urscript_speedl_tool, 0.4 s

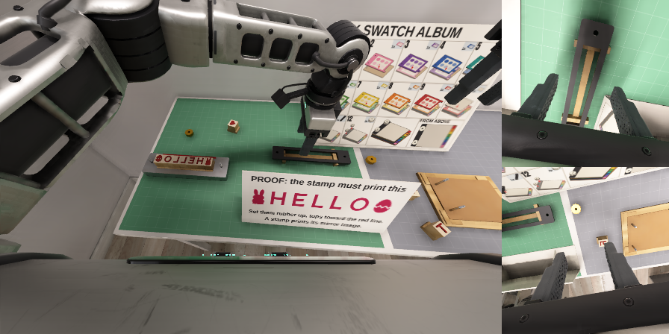R 372 178 246, 0 100 0, 100 0 -3, 47. L 137 337 286, -1 100 0, 8 0 100, 66. Base. Head 0 59. Camera 419, 0 86 52, 100 0 0

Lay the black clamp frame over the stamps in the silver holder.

speedl(in_tool([0.000, 0.000, 0.000, 0.00, 0.00, 0.00]), a=5) # right
rq_move(145) # right
speedl(in_tool([-0.069, 0.003, 0.044, 0.00, 0.00, 0.00]), a=5) # left
rq_move(101) # left
set_base([0.000, 0.000, 0.000])
set_head([0.00, 0.00])
